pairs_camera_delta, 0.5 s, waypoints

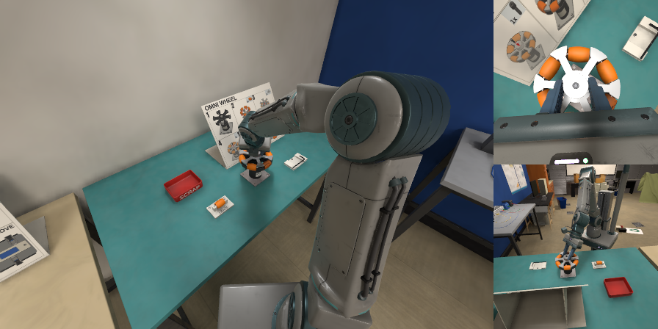R 37 -51 757, 8 27 96, 99 11 -11, 37. Base. Head -2 43. Camera 621, 0 -73 -68

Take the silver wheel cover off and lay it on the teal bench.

position x=-35 y=-3 z=-45 grip=-10 | base forward=+0 left=+0 turn_left=+0.0 | head pan=-0.1 tilt=+0.0
